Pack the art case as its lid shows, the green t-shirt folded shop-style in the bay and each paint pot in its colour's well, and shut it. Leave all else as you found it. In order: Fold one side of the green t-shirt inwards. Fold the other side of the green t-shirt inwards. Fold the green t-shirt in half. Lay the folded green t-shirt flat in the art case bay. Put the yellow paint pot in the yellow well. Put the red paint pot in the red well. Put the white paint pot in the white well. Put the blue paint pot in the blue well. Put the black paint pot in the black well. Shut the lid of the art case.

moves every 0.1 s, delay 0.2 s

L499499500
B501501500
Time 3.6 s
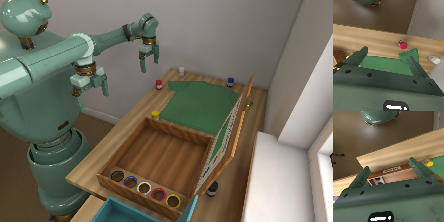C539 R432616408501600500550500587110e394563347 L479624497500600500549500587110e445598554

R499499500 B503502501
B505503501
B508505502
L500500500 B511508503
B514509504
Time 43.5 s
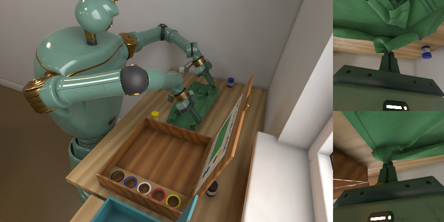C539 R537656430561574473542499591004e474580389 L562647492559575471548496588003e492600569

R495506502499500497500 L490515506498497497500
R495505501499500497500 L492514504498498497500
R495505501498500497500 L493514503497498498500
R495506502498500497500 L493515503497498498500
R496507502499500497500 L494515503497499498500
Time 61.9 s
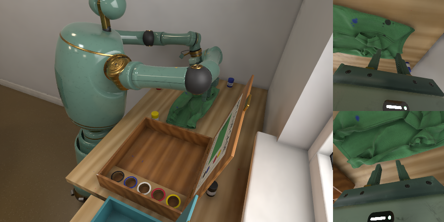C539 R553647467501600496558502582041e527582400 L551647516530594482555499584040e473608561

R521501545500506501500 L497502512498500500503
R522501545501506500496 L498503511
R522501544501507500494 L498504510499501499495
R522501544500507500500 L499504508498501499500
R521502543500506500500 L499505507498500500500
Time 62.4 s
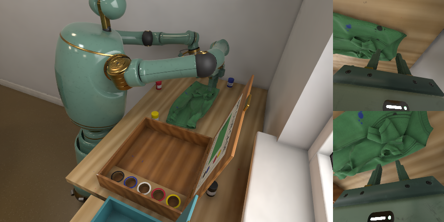C539 R565648491498600496568504574038e534582427 L550649522530593479555501583038e471611567

R516506532 L499506506
R511510521501501499500 L499507504
R508512516 L499509503
R507514515 L499512504
R504517511 L499514505
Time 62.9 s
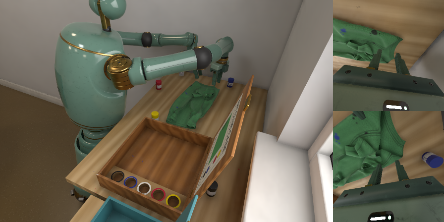C539 R572653506497600496571505571038e533588448 L550654525530593477555502583038e470614569

R502519505 L499515504
R502520502 L499516502
R501519502 L499515501
R500511502 L499510500
hold
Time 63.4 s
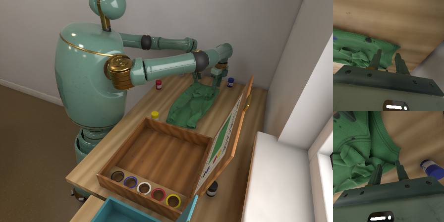C539 R574663509497600496571504571038e532595453 L550662526530593477555502583038e468619570

R499499499
hold
hold
hold
R500500500 L499500500
R500504500 L499505499
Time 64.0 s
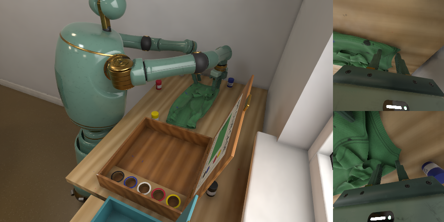C539 R574664509498600497571504571038e533595453 L550663526530593478555502583038e468619569

R500508500 L498509498
R500507499 L498507498
R500504499 L500503499
hold
L500503500
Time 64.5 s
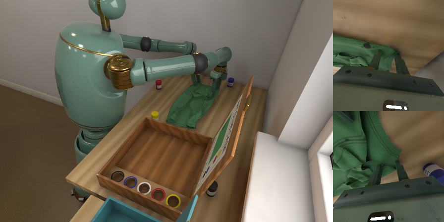C539 R574666509498600497571504571038e532597454 L549665526530593477555502584038e468621569

hold
R500503500
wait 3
R500503499500500501500 L500503500499501501500
R500503499499500501500 L500503500498501501500
R500503500498500501500 L500503500498501501500
R500503500499500501494 L500503500498501502493
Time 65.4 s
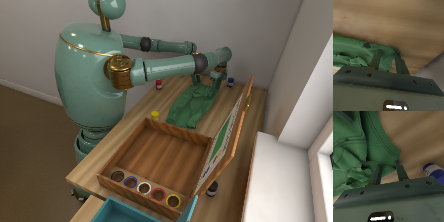C539 R574666509497600496571505571038e532597455 L549665526530592476556504583038e468621569

hold
L501503500
hold
R501502500499500500495 L500503500500500500496
R501503500
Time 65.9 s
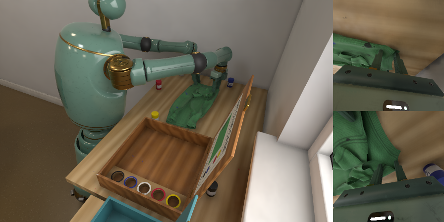C539 R574666509496600495571506571032e532597456 L549665526528592474556506582031e468621569

R501503500500500500495 L500503501500500500495
hold
R500503499500500500494 L501503501500500501494
hold
R501503500500500500495 L501503501500500500495
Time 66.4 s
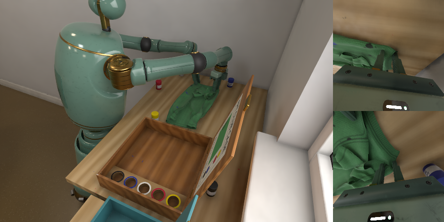C539 R574666509496600495571507571018e532597457 L549665526528592473557506582018e468621569

hold
R501503500500500500495 L500503501501500500495
hold
R501503500500500500497 L501504501500500500497
hold
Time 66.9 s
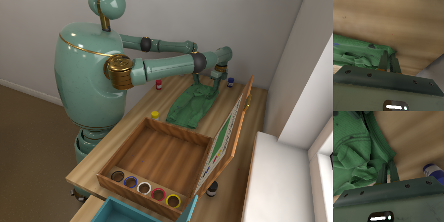C539 R574666509496600495571507571009e531597457 L550665526528592473557506582009e468621569

L501503502
R502504500
R502503501
R501503500500500500490
L501504501
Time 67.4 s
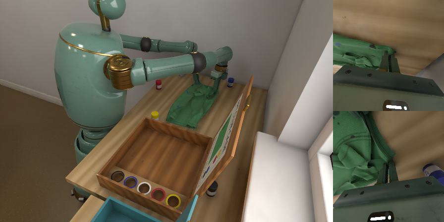C539 R574666509496600495571507570006e531598458 L550665526528592473557507582005e468621569

hold
hold
L500503502
hold
L500504501
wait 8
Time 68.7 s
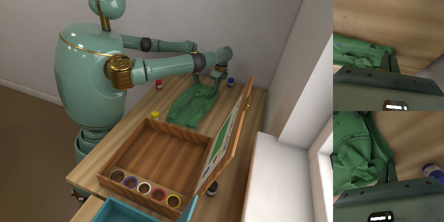C539 R574666509496600495571507570004e531597458 L550665526528592473557507582004e468621569

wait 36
R500496500 L500496501
R500488499 L500488500
R499482499 L500481499
R498480498 L498478498
R498480498 L498478497
R497481497 L498479497
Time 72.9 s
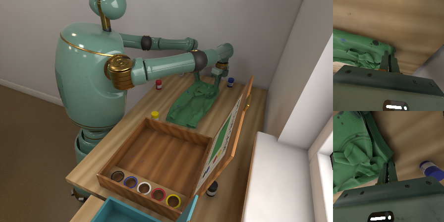C539 R574659509496600495571507570004e532593456 L550658525528592473557507582004e468617570

R497480497 L498478496
R497478497 L497477495
R497476496501498500500 L496474495501498500500
R497474496501496499500 L496471495502497500500
R497471495501494498500 L496467493502497500500
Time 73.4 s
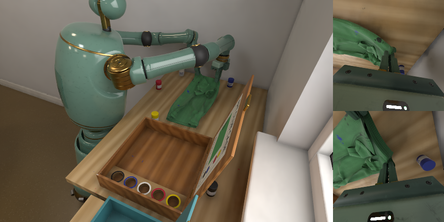C539 R573648508496600495570506571004e532586452 L549645523529592474556506583004e470610570

R498469494501494498500 L496466492502497499500
R498470494502494499500 L495467491502497499500
R497473494502495499500 L493471491502497499500
R496478493502495499500 L493477490502497499500
R495484491501494499500 L492483489502497500500
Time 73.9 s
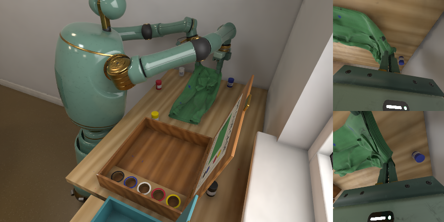C539 R572631504500600499561501579004e531576446 L546627519532593480550501587004e471599569

R493490488502495499500 L491490485
R492494484503497498500 L490494482501499500500
R491497480503497498500 L488495477
R489497477503497499500 L486495474
R486498474504497499500 L485497472
